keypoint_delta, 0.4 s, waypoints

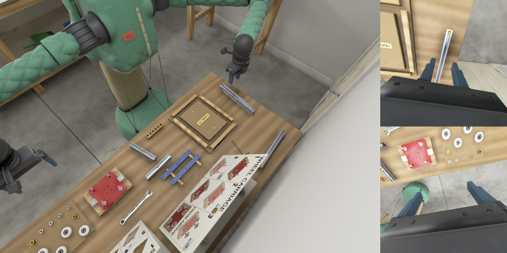R -481 697 210, 0 100 0, -67 0 -74, 110. L 234 837 751, 0 100 0, 75 0 66, 40. Base. Camera 974, 1 87 49, 100 -2 0

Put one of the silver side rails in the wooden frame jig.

R500500500501501499501500499 L492504512500500500500500500 B500499500
